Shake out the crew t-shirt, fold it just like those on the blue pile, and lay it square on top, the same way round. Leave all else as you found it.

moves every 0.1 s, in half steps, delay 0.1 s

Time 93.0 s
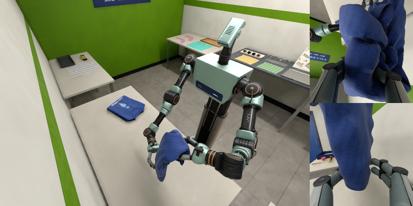C542 R505716349528500404404500472042t500470646i512529647m488529647e531673459 L527651342428539558444518419011t500511642i512483647m488483647e618672353

Rt500506500i500495500m500495500
Rt500506500i500495500m500495500
Rt500506500i500495500m500495500
Rt500506500i500495500m500495500
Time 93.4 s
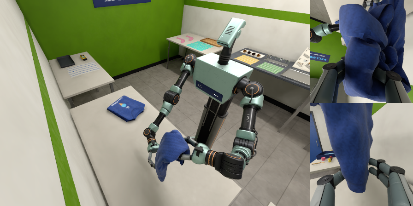C542 R505716349528500404404500472029t500477646i512523647m488523647e531673459 L527651342428539558444518419011t500511642i512483647m488483647e618672353

Rt500506500i500495500m500495500
Rt500506500i500495500m500495500
Rt500506500i500495500m500495500
Rt500506500i500495500m500495500
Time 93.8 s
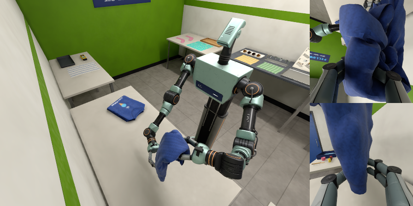C542 R505716349528500404404500472016t500484646i512518647m488518647e531673459 L527651342428539558444518419011t500511642i512483647m488483647e618672353

Rt500505500i500495500m500495500
Rt500505500i500495500m500495500
Rt500505500i500495500m500495500
Rt500505500i500495500m500495500
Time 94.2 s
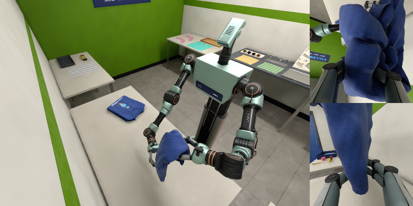C542 R505716349528500404404500472005t500490646i512512647m488512647e531673459 L527651342428539558444518419011t500511642i512483647m488483647e618672353

Rt500506500i500495500m500495500
Rt500506500i500495500m500495500
Rt500506500i500494500m500494500
Ri500493499m500494499
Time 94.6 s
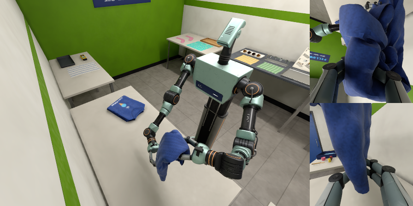C542 R505716349528500404404500472000t500494647i512510648m488509648e531673459 L527651342428539558444518419011t500511642i512483647m488483647e618672353

Rt500503499i500492499m500492499
Rt500509496i500493497m500494497
Rt500520489i500484492m500485493
Rt500531481i500476487m500477488
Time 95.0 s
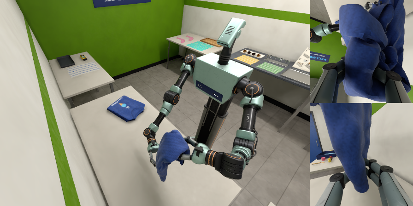C542 R505716349528500404404500472000t500494647i512508648m488507648e531673459 L527651342428539558444518419011t500511642i512483647m488483647e618672353

Rt500534477i500473485m500474485
hold
Rt500532478
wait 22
R501488514
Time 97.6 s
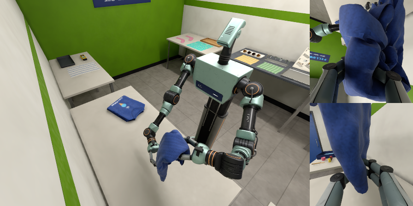C542 R505716349528500404404500472000t500496647i512507647m488506647e531673459 L527651342428539558444518419011t500511642i512483647m488483647e618672353

R498480524
R496478533
R496474530
R495476527
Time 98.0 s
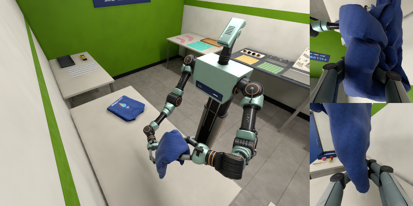C542 R504713354528500404404500472000t500496647i512507647m488506647e538685466 L527651342428539558444518419011t500511642i512483647m488483647e618672353

R494478526
R489470538
R485454558
R481442576
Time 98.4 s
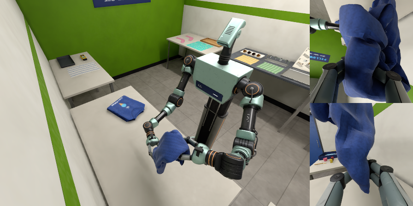C542 R502707361528500404404500472000t500496647i512507648m488506647e543691472 L527651341428538558444518419011t500511642i512483647m488483647e618672353

R480438580
R480436574500502500500
R484436560504506501500
R486434551510510501500
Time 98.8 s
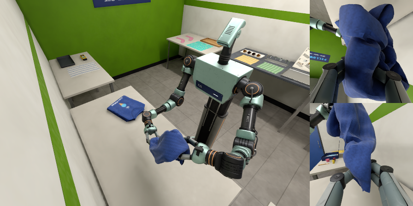C542 R498696375526501404404500474000t500496647i512507648m488506647e545696480 L527651342428539558444518419011t500511642i512483647m488483647e618672353

R489434548512512502500
R492434548512512502500
R490434549512512502500
R489432551512514502500
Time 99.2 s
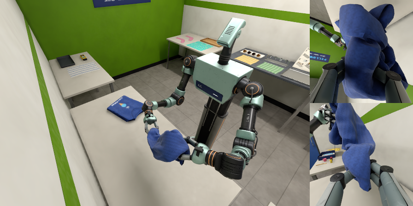C542 R495682385517511402401501483000t500496647i512507648m488506647e547699488 L527651342428538558444518419011t500511642i512483647m488483647e618672353

R489434551510514501500
R490434549510512501500
R489434548512512502500
R489434548512512502500
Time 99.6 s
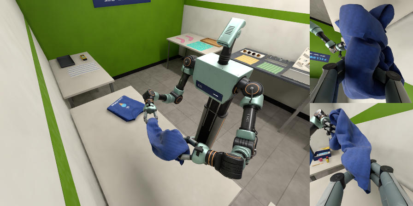C542 R493669395508520402400501493000t500496647i512507648m488506647e542699493 L527651342428539558444518419011t500511642i512483647m488483647e618672353

R489434548512512502500
R490432549512512502500
R490436549512512502500
R491448539509510502500
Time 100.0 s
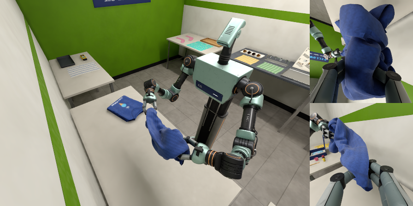C542 R490656404499528404400500501000t500496647i512507648m488506647e533696498 L527651342428538558444518419011t500511642i512483647m488483647e618672353

R496472520
hold
hold
hold
